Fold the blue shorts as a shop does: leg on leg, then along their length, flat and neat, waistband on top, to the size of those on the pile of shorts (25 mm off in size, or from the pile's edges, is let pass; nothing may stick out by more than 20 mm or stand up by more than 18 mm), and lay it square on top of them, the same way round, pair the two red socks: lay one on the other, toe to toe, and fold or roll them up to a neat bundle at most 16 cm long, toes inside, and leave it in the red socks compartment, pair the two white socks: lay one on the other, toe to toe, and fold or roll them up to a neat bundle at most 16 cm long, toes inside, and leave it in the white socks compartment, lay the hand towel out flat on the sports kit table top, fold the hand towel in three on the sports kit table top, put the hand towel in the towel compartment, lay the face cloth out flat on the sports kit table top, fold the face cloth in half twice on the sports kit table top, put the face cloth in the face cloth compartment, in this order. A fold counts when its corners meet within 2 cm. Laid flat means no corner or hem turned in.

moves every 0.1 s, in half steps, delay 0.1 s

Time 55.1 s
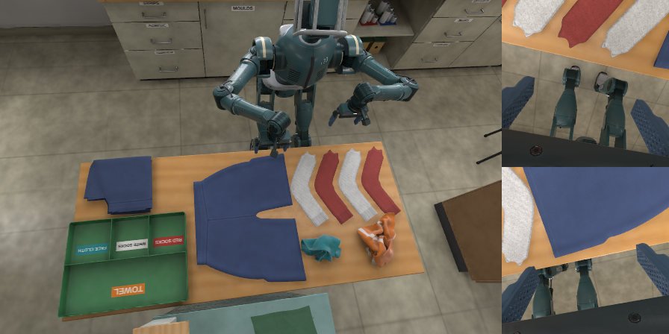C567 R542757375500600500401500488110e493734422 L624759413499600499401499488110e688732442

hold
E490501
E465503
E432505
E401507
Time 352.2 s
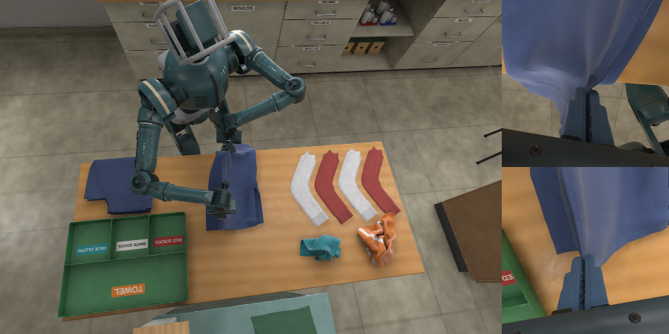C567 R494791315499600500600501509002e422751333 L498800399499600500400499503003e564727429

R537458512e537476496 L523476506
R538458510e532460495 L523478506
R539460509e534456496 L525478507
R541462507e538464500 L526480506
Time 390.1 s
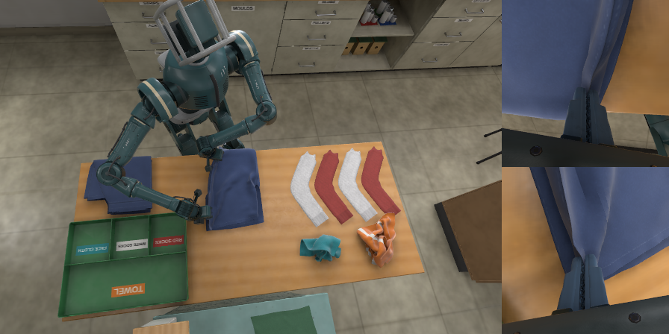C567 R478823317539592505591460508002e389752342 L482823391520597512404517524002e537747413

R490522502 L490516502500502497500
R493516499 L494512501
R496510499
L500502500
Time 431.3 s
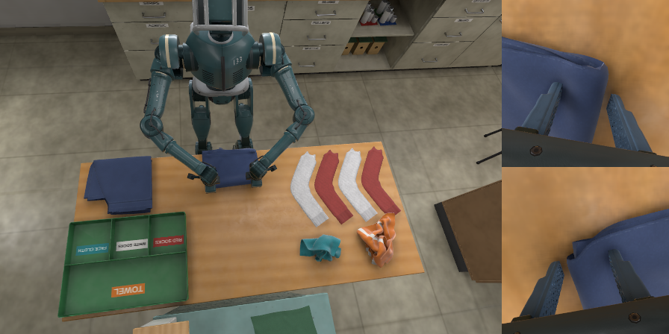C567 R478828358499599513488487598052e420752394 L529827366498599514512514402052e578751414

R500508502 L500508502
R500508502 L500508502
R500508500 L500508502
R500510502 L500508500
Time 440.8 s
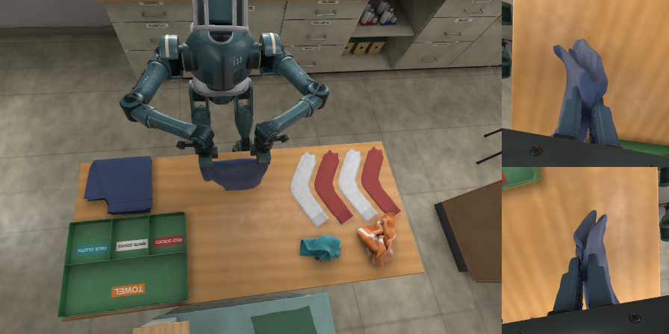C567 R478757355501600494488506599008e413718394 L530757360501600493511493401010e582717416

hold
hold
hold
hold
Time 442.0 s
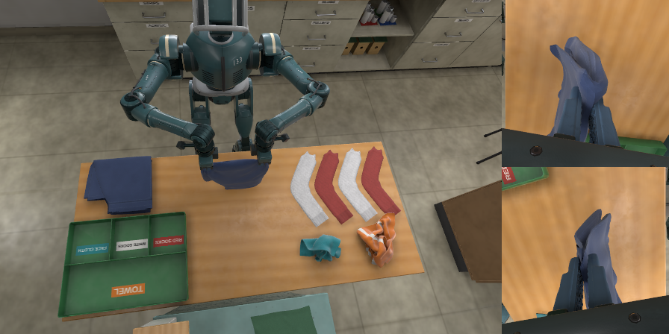C567 R479754352501599489488511599008e414717395 L530754358502599489512489401010e582716416

R507478480490500499500 L504476478490500499500
R505482482492500499500 L501480484492500499500
R503488488494500500500 L501484488494500500500
R500494494 L498490494
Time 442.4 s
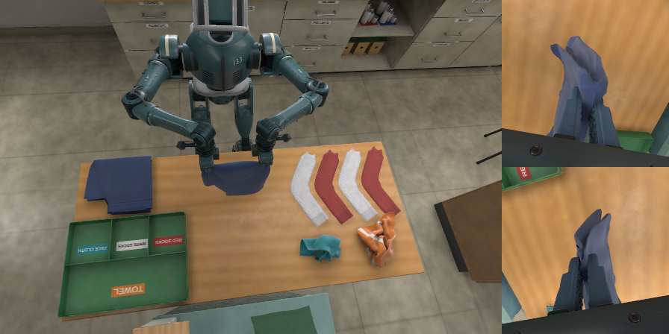C567 R480750348502599484488517598008e416715395 L531749354502598483512483402010e581714416

hold
R500498500498500500500
hold
hold
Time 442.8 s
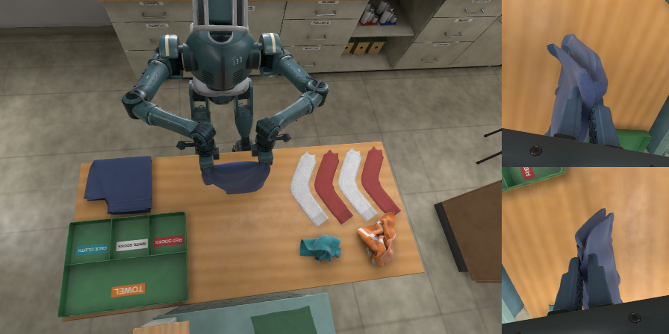C567 R480750347502598482488518598008e416714395 L531748353502598482512482402010e580713416

hold
R500500500
hold
B500499500
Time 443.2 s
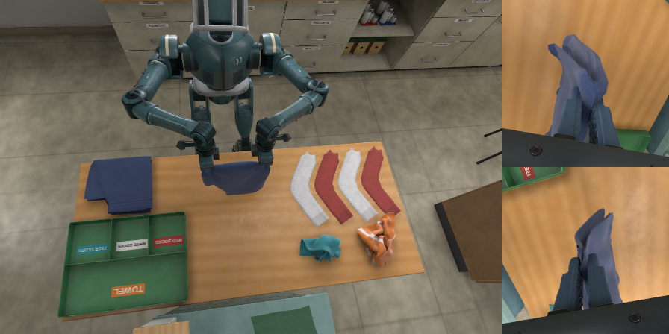C567 R480750347502598482488518598008e416714395 L531748353502598482512482402010e580713416

B501496500
B503493499
B505489498
B506486498
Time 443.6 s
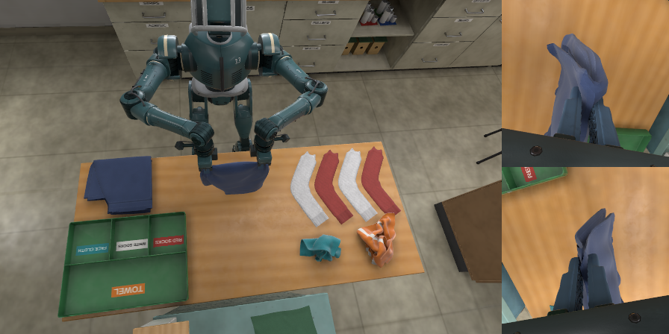C567 R478750346502598482488518598008e414714394 L529748352502598482512482402010e579713415

L500500500 B506483498
B507480498
B509477497
B510474497
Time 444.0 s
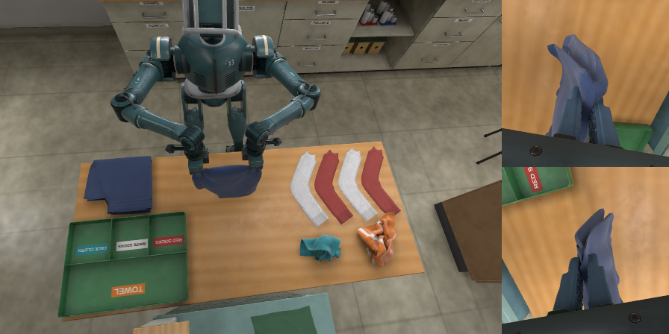C567 R470750343502598482489518598008e407714391 L521748348502598482511482402010e572713411

B510472496
B511469496
B512467496
B513466496
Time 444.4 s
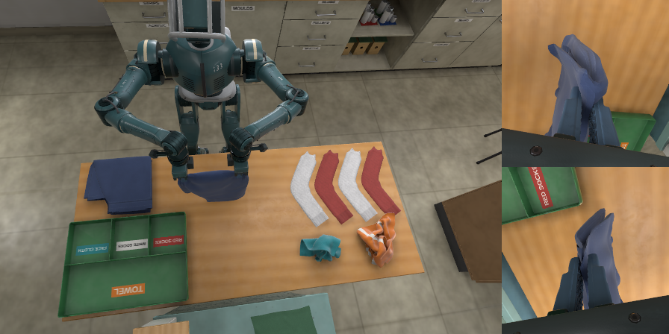C567 R456750337502598482490518598008e395714386 L507748342502598482510482402010e560713405

B514464495
B514462495
B515461495
B515461495
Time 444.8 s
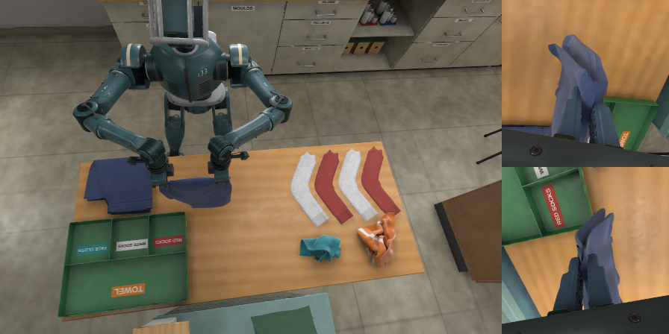C567 R440750330501598482491518598008e379714380 L490749334502598482509482402010e544713396

B515460495
B515460495
B515460495
B515460495
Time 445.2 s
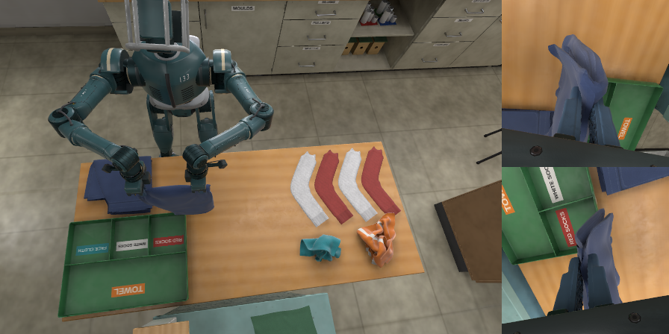C567 R421750322501598482493518598008e361714373 L472749326502598482507482402010e527713387

B514461495
B514461495
B514462495
B514464495
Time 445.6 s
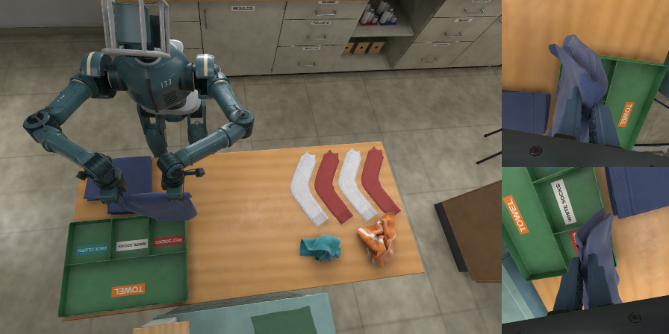C567 R405750316501598482494518598008e343714367 L456749319501598482506482402010e509713379

B513466496
B512468496
B511470496
B510472496
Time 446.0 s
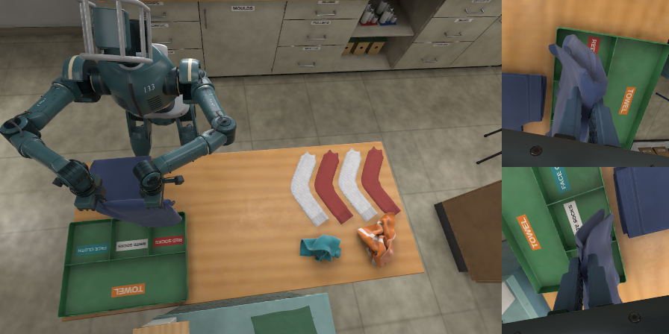C567 R387750309501598482496518598008e328714362 L437749311501598482504482402010e493713371

B510475497
B509477498
B508480498
B506483498
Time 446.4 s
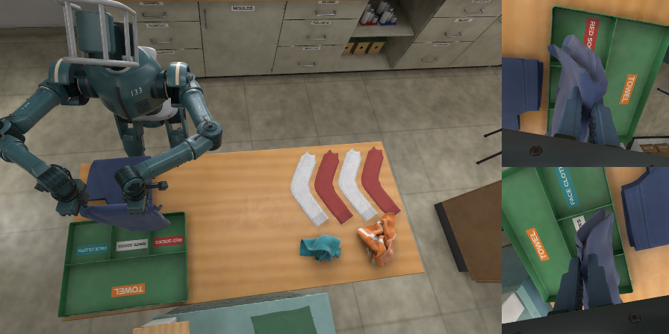C567 R375750305500598482496518598008e316714358 L426749307501598482504482402010e482713366

B505487498
B504490498
B502493499
hold
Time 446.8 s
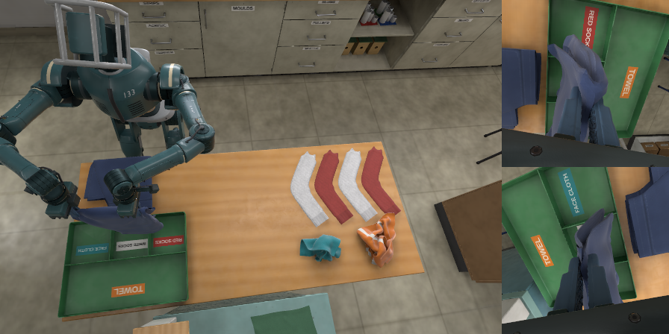C567 R369750303500598482497518598008e310714356 L420749304501598482503482402010e475713363

hold
hold
hold
hold
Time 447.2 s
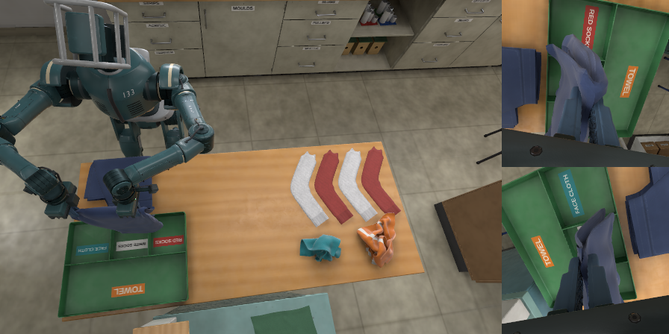C567 R369750303500598482497518598008e309714356 L420749304501598482503482402010e475713362

hold
hold
hold
hold
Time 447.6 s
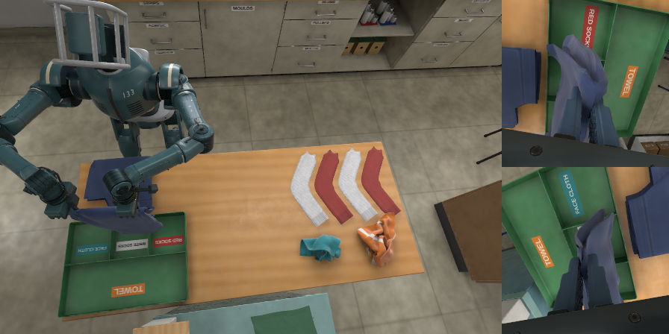C567 R369750303500598482497518598008e309714356 L420749304501598482503482402010e475713362

E499501
E491509
E483518
E482520
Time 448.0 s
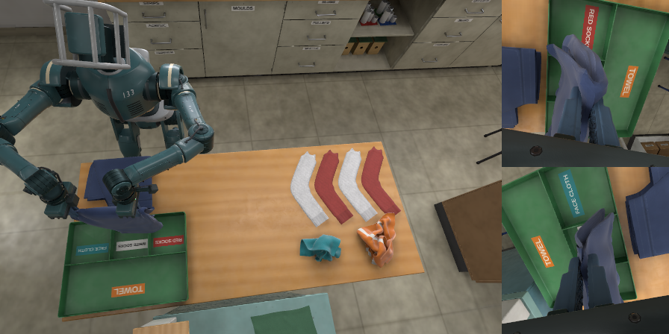C567 R369750303500598482497518598008e309714356 L420749304501598482503482402010e475713362

hold
hold
hold
hold
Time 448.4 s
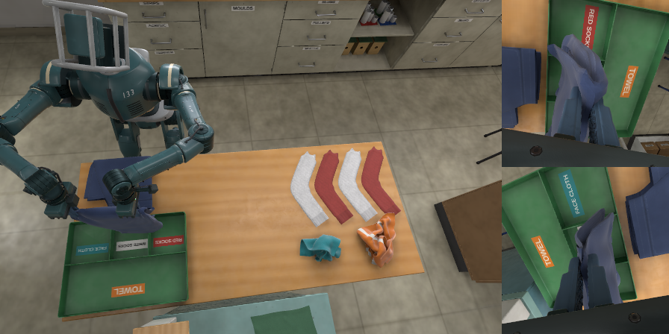C567 R369750303500598482497518598008e309714356 L420749304501598482503482402010e475713362

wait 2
R498500498 L498498500
R489498489498500500500 L489498493498498500500
R478498478496498500500 L478500484496498500500
R469500467494496499500 L470500475496498500500
R466500461494496499500 L463500469494496499500
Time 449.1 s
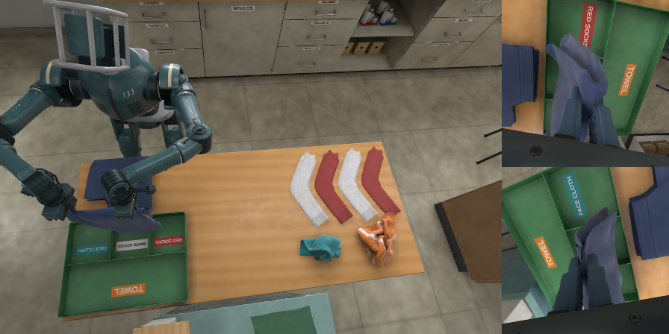C567 R366750301500598481496519598008e308714356 L417748303501598481504481402010e472713362

R464500457494496499500 L461500465492496499500
R466500453494496501500 L463500465492496499500
R470502453492496501500 L468500463492496501500
R476502454492496499500 L474502462492496501500
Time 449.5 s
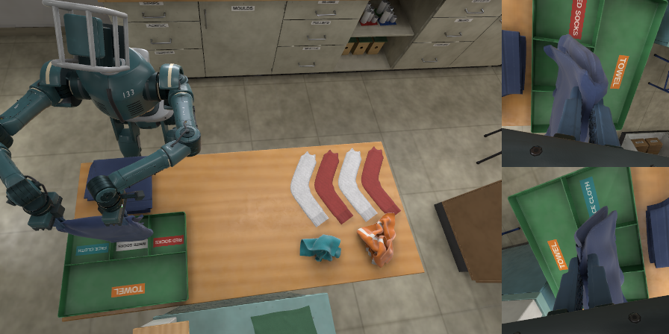C567 R359750292502597477494523597007e306715356 L409749296502597477506476403010e463713358

R478502456492496499500 L480502460492496501500
R484502459492494499500 L484502459492496499500
R490500457 L488502459492496499500
R496500456492496499500 L492502459494496501500
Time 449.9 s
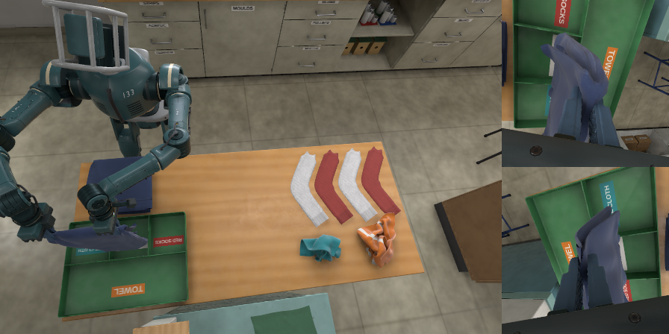C567 R354751282503596472490528595007e308717356 L405749287503596472509471405010e454713357

R502502456490496499500 L500504456492496501500
R504504455490498499500 L506506457490498499500
R506506453490500501500 L506508457490500499500
R508508451490500499500 L506510453490500499500
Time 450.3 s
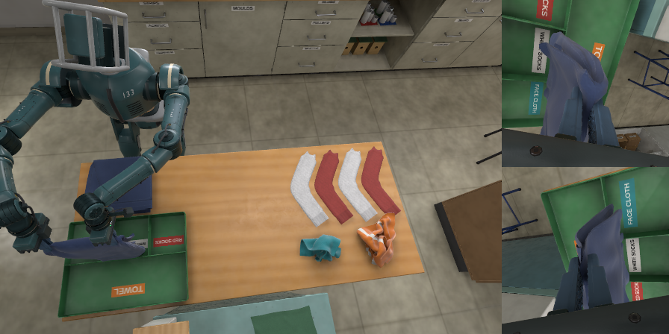C567 R354751273505594467488533594007e314717354 L404751278504594467511466406009e447714356

R508510455492500499500 L504512455492500499500
R506512459492500499500 L504512459492500499500
R505510467492500501500 L505508465492500499500
R502506476494500501500 L506504473
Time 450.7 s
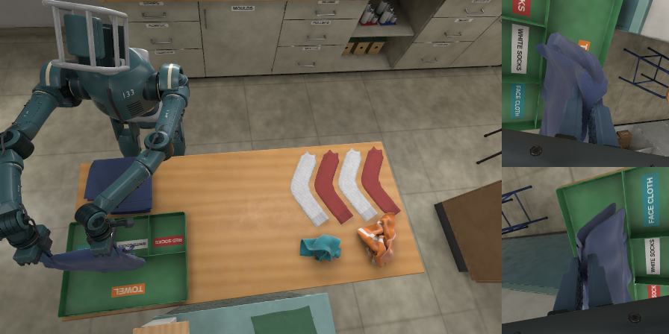C567 R355753264505593462488538592007e323719352 L405753270505592462511462408009e439717355

R501502486 L503500486
L500498496498500500500
hold
hold
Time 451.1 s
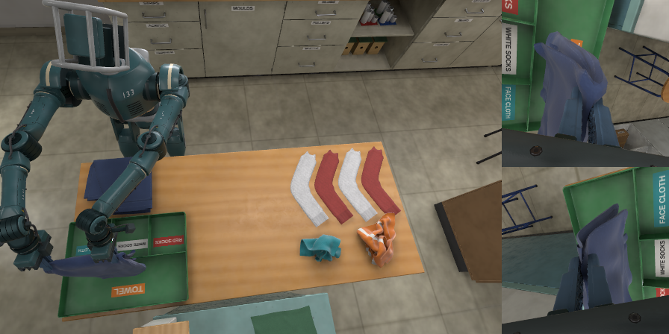C567 R356755260505591460488541591007e328720352 L406754265505591459510459409009e433718356

hold
hold
hold
R498498502
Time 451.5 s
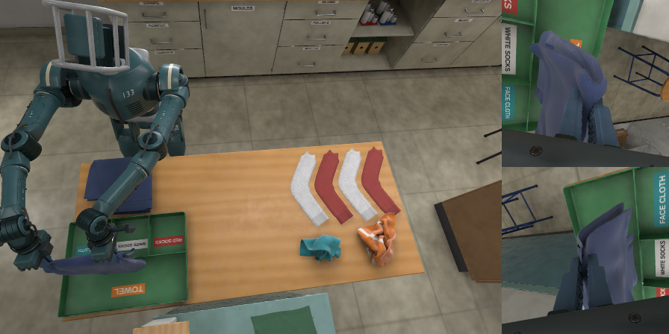C567 R356755260505591460488541591007e328720352 L406754265505591459511459410009e434718356

hold
hold
R502498500
hold
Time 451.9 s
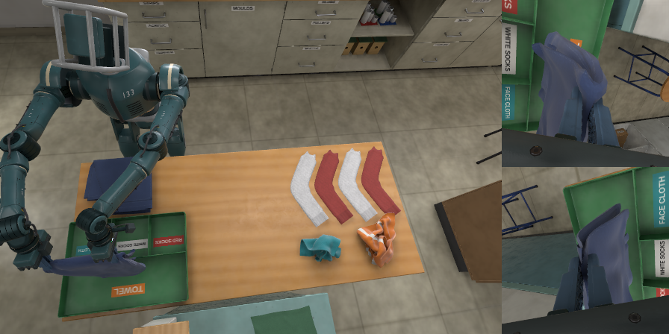C567 R355755260505591459489541591007e327720352 L406754265505591459511459410009e434718356

hold
hold
hold
hold
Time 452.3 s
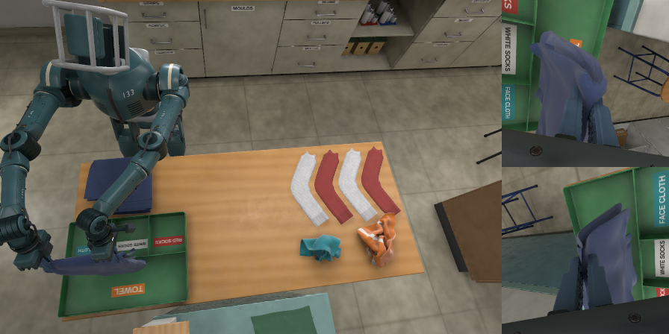C567 R356754260505591459488541591007e328719352 L406754265505591459511459410009e434718356

hold
hold
hold
hold
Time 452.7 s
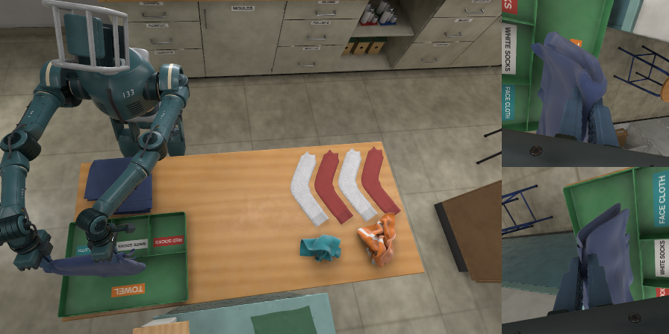C567 R356754260505591459488541591007e328719352 L406754265505591459511459410009e434718356

hold
hold
hold
hold
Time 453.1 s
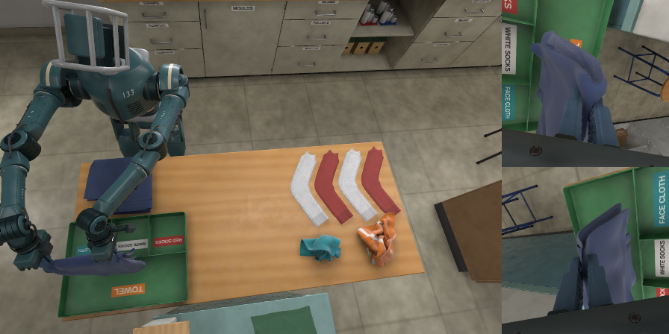C567 R356754260505591459488541591007e328719352 L406754265505591459511459410009e434718356

hold
hold
hold
hold
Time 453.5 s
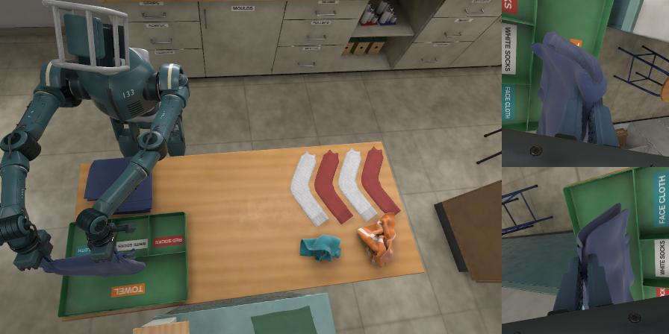C567 R356754260505591460488541591007e328719352 L406754265505591459511459410009e434718356

hold
R503500490496500498500 L501502490496500500500
R504504478492500499500 L504506480492500499500
R505510471488500497500 L504510474488500499500
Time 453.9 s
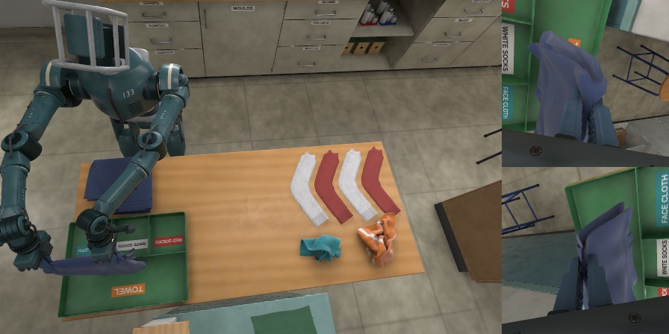C567 R356755259506591458489542590007e328720352 L406754264505590458510457410009e433718356

R505516471486502497500 L502512474486498499500
R502520482488502499500 L501518484488498499500
R503526492492500499500 L499526494492500499500
R502532498 L502532500
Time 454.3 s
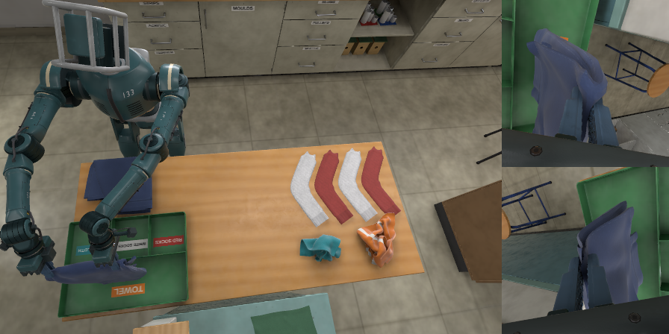C567 R357759254506587451490550586007e329722351 L407758260506586450511450414009e434721355

R498536500 L502536504
R498534502502500500500 L501532506502500502500
R497526508504500502500 L499524508504500502500
R498520520508500501500 L498516520508500501500
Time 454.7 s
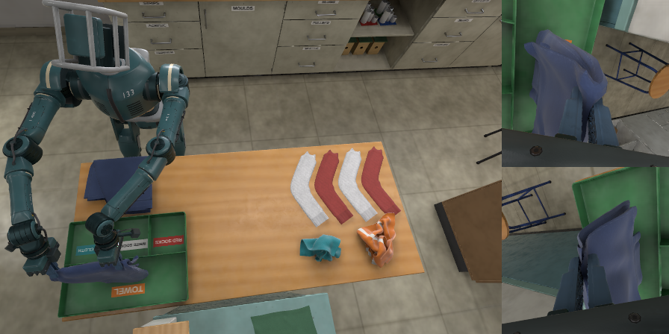C567 R357766254507587451490550586007e325726351 L407765261506587450511450414009e440724354

R493516531508500501500 L499514532510500501500
R495514537508500501500 L497514534510500501500
R495516537508500501500 L495514535508500501500
R495516535508500501500 L495516533508500501500
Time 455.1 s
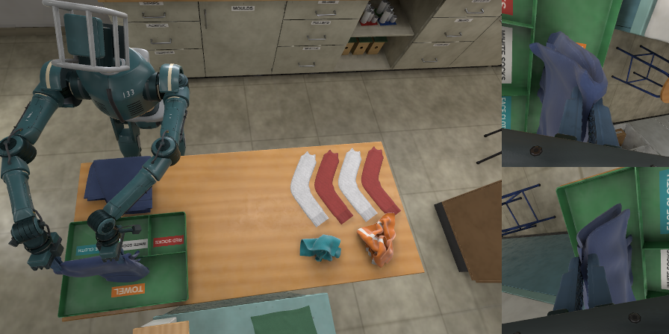C567 R356769260506590456489544589007e319727351 L406768267505590456511456411009e444724354

R495516533508500501500 L497518530506500501500
R497516530506500499500 L495518531506500501500
R499518530506500499500 L493516531506500499500
R497518530506500501500 L493516529506500501500
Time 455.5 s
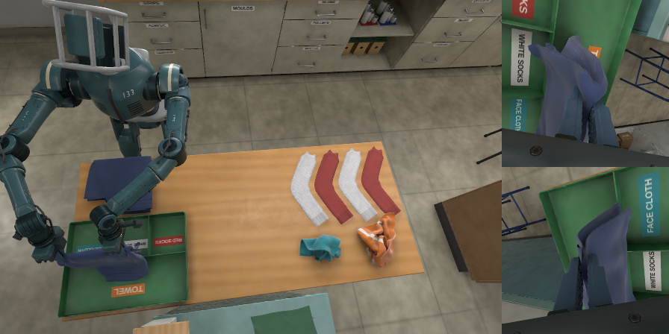C567 R355773266505592460489540591007e313728353 L405772273505591460511459409009e450725354

R497518530506500501500 L497518528506500501500
R497520528506500499500 L499520528506500501500
R498522526 L496522526
R500522524504500500500 L498524524504500500500
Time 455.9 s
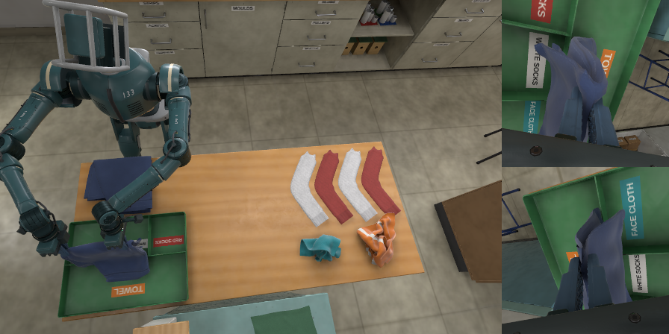C567 R354777273505593464489536593007e308729354 L404776279504593464511464407009e453726354

R500522522 L498526524504500500500
R500524522504500502500 L498526522
R498528522 L496526522504500502500
R496528522502500500500 L496526522
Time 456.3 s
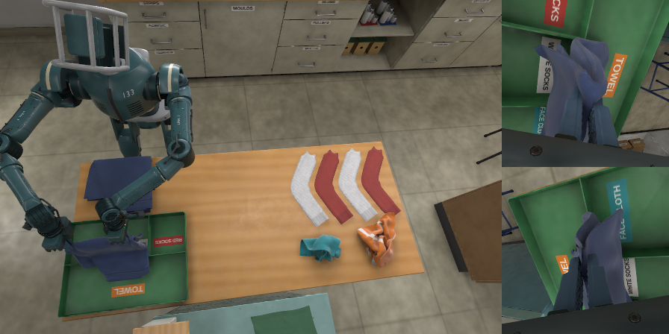C567 R355782278504594467489534593007e304731355 L404782284505594466511465407009e456728354

R494528523502500500500 L498528522
R496528522502500500500 L498528520502500500500
R498528520502500500500 L498526520
R498526518502500500500 L498524518502500500500
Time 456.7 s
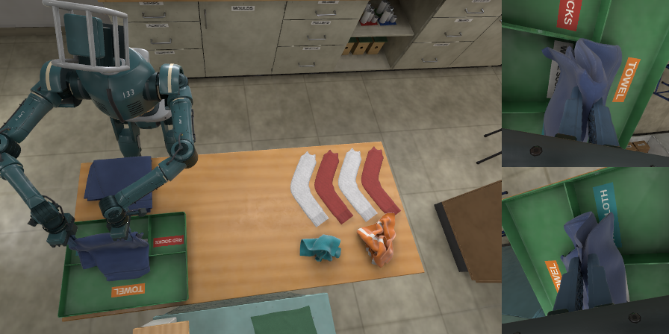C567 R354789283504594468489533594007e300734356 L403788289504595468511467406009e459730355

R495522516502500500500 L498522518
R497518514 L499516514
R499514510502500500500 L499512510
R501506506 L499506506
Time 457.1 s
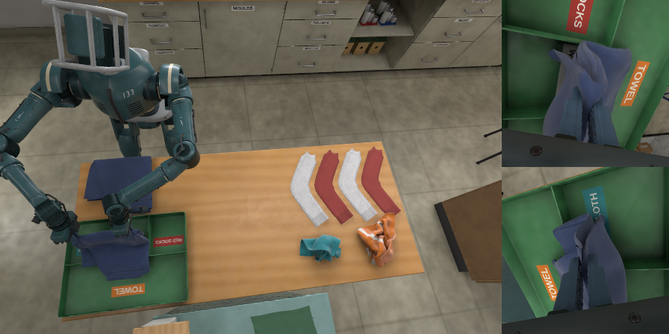C567 R353793286504595469489532594007e298736357 L403792292504595468511468406009e460732355

L498502502502500500500
hold
R500500500
hold
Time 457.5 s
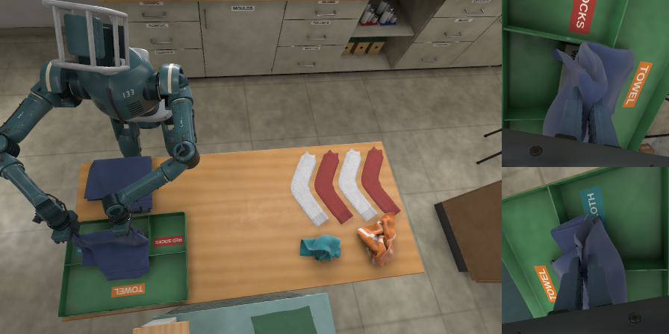C567 R353794287504595469489531594007e298736357 L403793292504595469511469406009e460732355

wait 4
R499506508498500500500 L501506510498500500500
R497512516 L500512518
R494512521496500500500 L498516520496500500500
R496508520 L498514518
